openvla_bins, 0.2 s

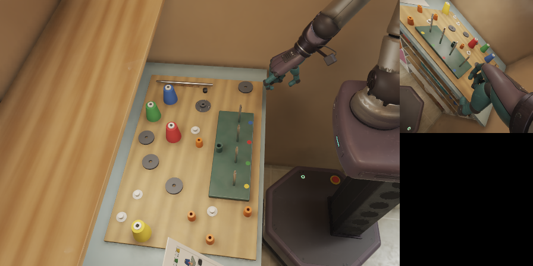R 264 -148 1063, 7 59 80, -97 22 -8, 32, tips 16 14 109, 15 79 110, 6 44 74, -10 40 66, -21 39 60. Base. Camera 1758, -5 -55 -83

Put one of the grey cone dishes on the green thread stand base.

94 141 118 122 127 125 79 128 128 131 128 128 128 128 128 128 128 128 128 128 128 127 128 128 128
